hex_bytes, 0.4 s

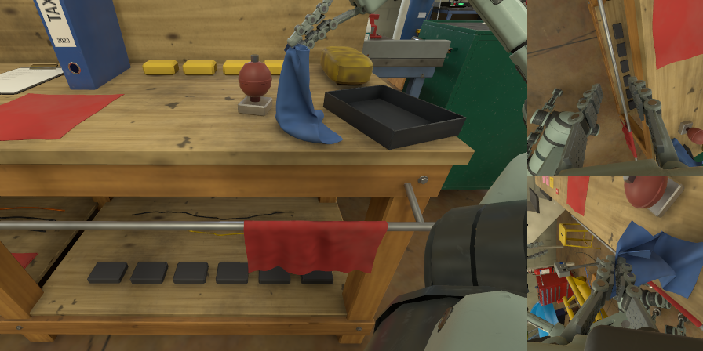R 64 73 518, -76 64 -10, 64 77 8, 3. L -484 59 253, 0 94 34, 1 -34 94, 44. Camera 1107, 0 58 82, 100 0 0

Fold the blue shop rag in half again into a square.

80D7E3A4A71E7E57F3F527FF8008008008008009EA
